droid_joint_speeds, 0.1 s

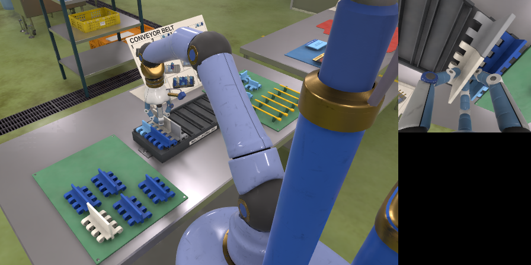R joints 21 47 13 71 -12 65 -97, 607 -148 72, -3 -3 -100, 0 100 -3, 12, tips 0 -17 146, 9 7 146, -11 7 145. Torso joints 530. Base. Camera -131 369 725, 56 -54 -62, -69 -72 0

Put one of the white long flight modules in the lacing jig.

[0.00, 0.00, 0.00, 0.00, 0.00, 0.00, 0.00, 0.81, 0.000, 0.009, 0.000, -0.007, -0.011, -0.001, 0.000, 0.000, 0.000, 0.000, 0.000, 0.000, 0.00]
